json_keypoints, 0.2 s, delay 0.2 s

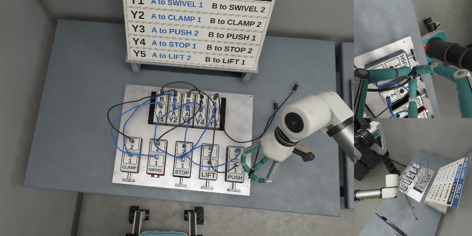R 386 -280 156, -34 20 -92, -55 75 37, 8, tips 0 -10 198, 10 6 198, -8 4 198. Base. Camera 310 -67 1083, 24 1 -97, 2 -100 -1
{"arm": {"points": [427.1, -304.6, 266.6, 393.8, -290.7, 151.3, 378.5, -269.6, 161.6], "thumb": [0.0, -10.1, 197.7], "index": [10.4, 5.9, 198.1], "middle": [-8.2, 4.2, 198.1]}, "base": [0.0, 0.0, 0.000]}

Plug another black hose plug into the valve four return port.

{"arm": {"points": [483.7, -262.1, 287.0, 466.3, -246.8, 168.8, 451.1, -235.0, 174.3], "thumb": [0.0, -3.2, 195.2], "index": [-1.5, -1.0, 193.3], "middle": [2.8, -0.7, 194.2]}, "base": [0.1, 0.0, 0.000]}
